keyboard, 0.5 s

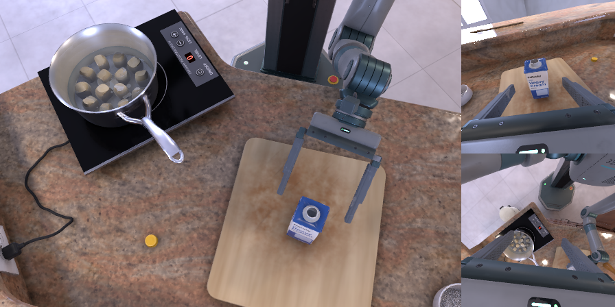R -132 380 677, 0 100 0, 97 0 -25, 128. L 142 753 218, -36 50 -79, -91 0 41, 128. Camera 1766, -3 92 40, 100 3 0

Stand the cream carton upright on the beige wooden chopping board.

L> d18 r45 w38
